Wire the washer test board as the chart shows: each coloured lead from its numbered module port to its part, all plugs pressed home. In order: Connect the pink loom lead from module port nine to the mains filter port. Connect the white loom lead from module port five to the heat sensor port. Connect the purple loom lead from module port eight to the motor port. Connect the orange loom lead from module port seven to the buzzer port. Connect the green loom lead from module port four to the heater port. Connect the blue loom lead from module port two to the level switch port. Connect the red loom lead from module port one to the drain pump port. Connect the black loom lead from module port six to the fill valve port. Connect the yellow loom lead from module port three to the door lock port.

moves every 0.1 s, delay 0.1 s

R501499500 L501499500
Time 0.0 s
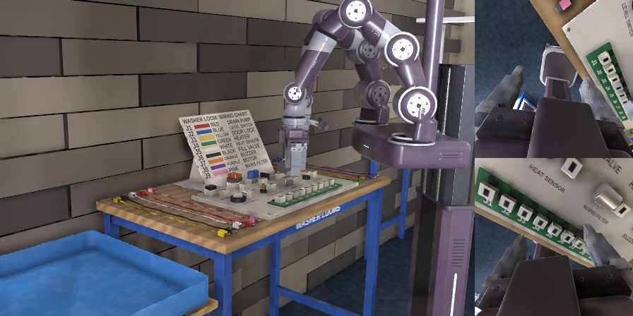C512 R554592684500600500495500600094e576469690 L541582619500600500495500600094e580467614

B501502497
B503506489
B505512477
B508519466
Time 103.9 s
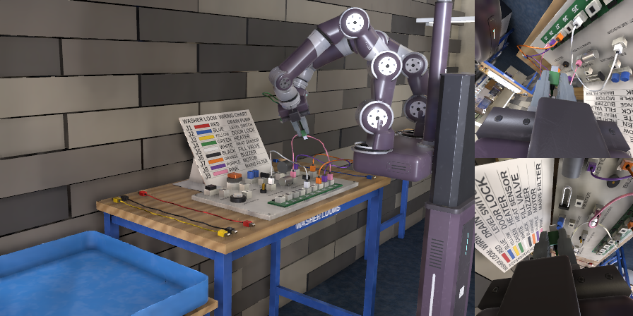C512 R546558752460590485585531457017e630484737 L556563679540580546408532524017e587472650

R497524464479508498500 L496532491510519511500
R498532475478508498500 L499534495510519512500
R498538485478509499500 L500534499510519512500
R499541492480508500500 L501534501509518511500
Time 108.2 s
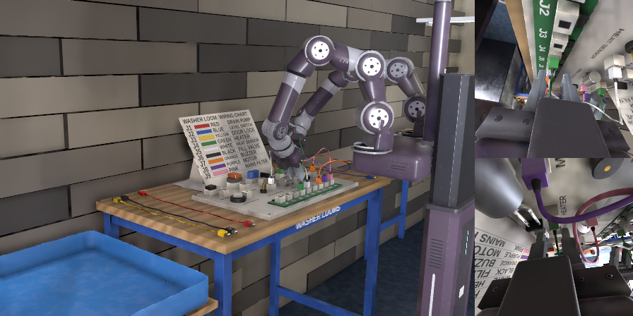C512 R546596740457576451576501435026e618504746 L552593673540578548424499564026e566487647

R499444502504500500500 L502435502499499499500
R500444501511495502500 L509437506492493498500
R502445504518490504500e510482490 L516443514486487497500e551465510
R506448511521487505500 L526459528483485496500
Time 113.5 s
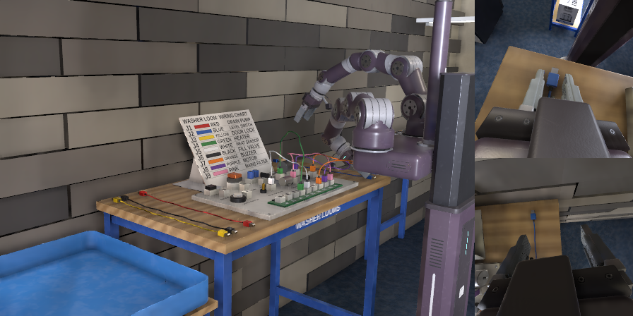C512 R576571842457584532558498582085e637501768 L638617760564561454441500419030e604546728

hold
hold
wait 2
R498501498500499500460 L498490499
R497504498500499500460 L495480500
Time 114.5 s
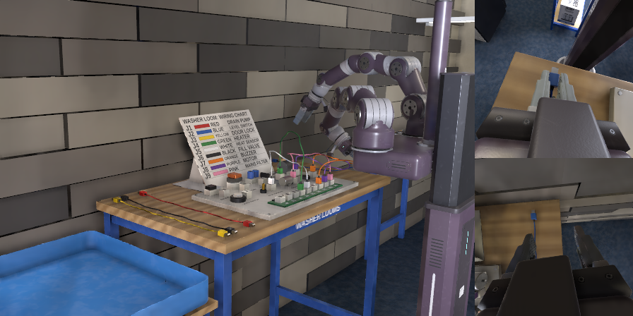C512 R573575843457584532558499581045e635504770 L635602761564564458444501417017e602527726

R487517501502505503500 L478462493501497504500
R484522500502504503500 L476467490501497504500
R481526499503504503500 L472472485502496504500
R479528497503505503500 L467477480502496504500
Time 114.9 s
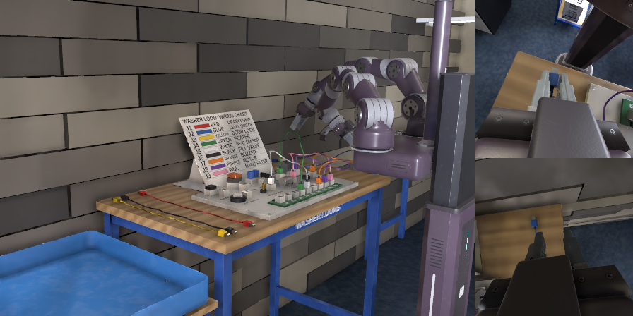C512 R567584844456582537563499578032e630511771 L625587758562569464450500413017e596510719

R478527493502505503500 L464484477501497504500
R477525489502505503500 L464490477501497504500
R477524485503505503500 L470494480502497504500
R477523483503504503500 L478496484502497504500
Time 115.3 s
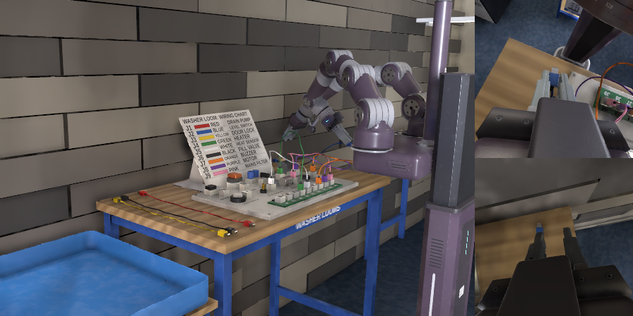C512 R558595842456579542568499573032e625518771 L612581751561573469455500411017e591501713

R480519484502504504500 L488498490501498503500
R485513487502504504500
R491506492
R497501497501501501500 L500500500
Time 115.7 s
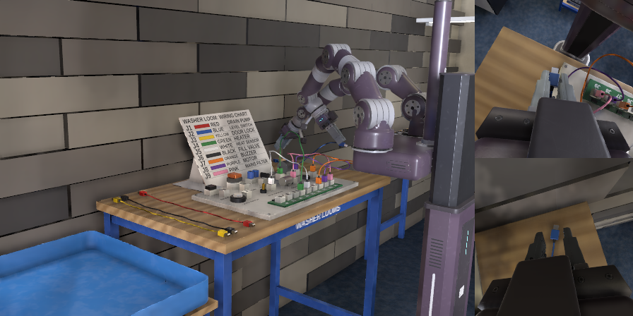C512 R549604836455576547573500568032e619524767 L605581747559576473458500409017e588497709

hold
hold
hold
R500503500502501501505
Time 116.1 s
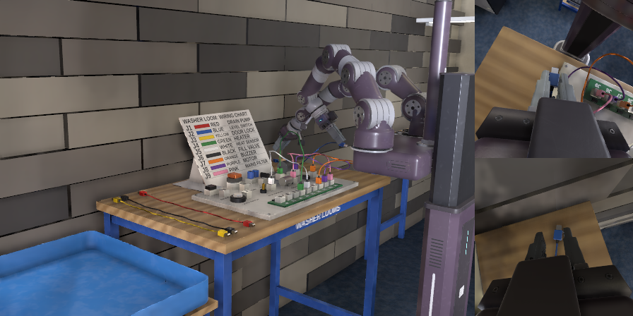C512 R549604836455575548573501568032e619525767 L605581747559576473458500409017e588497709

R499507502503503502500
R498509502504503503500
R499510503504503503497
R500510503504503503500
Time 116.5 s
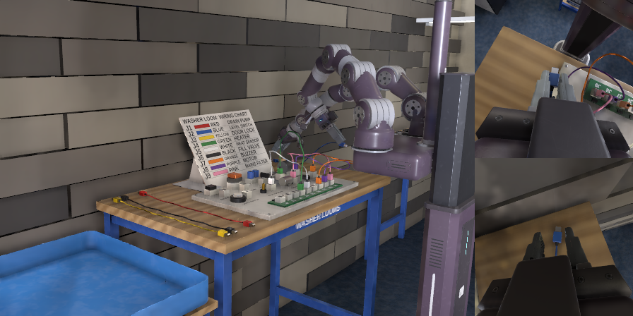C512 R548607837455572552575500566037e619531765 L605581747559576473458500409017e588497709

R500509503504503504500
R499509503505503504500e503527495 Le499501501
R498508502504503503500e502526495 Le499500501
R499510500503502502500e500521497
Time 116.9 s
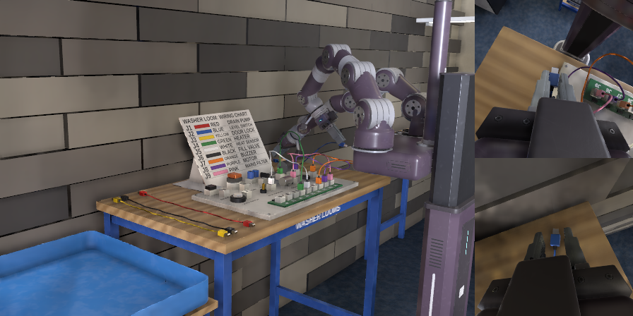C512 R548612839454566559578500562034e621542763 L605581747559576473458500409017e588497709

R500511499e500515499 Le499501500
R500510499
R500506499
R501504498
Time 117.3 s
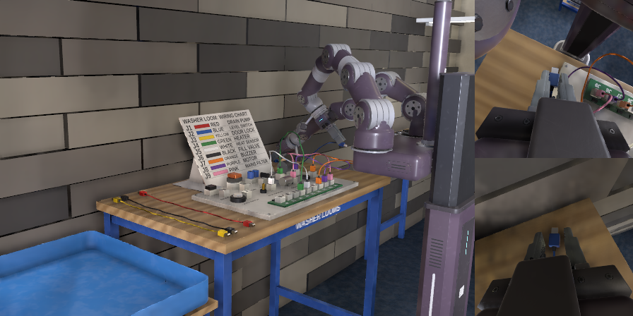C512 R547617839454564561580500561034e621549762 L605581747559576473458500409017e588497709

R500502499
hold
hold
L500499499
